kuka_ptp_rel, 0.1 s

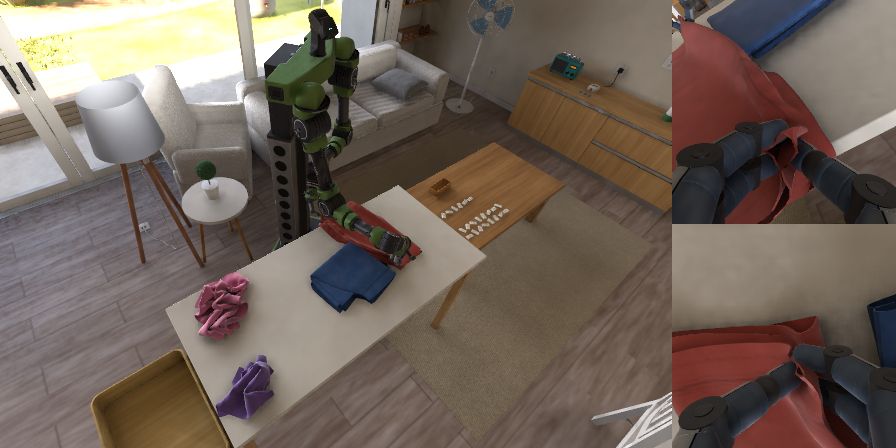R joints 30 15 89 52 -95 103, 553 -378 830, 12 18 -98, -55 -80 -22, 0, tips 0 4 141, 12 15 144, -12 17 144. L joints -96 -14 112 -7 -51 98, 135 -241 833, 65 -55 -52, -76 -47 -45, 0, tips 0 7 145, 12 -6 147, -12 -5 147. Torso joints 599. Base. Camera 484 -1410 2140, -16 65 -75, 96 29 5

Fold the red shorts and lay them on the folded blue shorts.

R: PTP_REL {A1 0.08, A2 -0.05, A3 -0.07, A4 0.05, A5 0.03, A6 -0.15}
L: PTP_REL {A1 -0.28, A2 0.08, A3 -0.38, A4 -0.60, A5 0.28, A6 0.47}
L: GRIP(0.1)
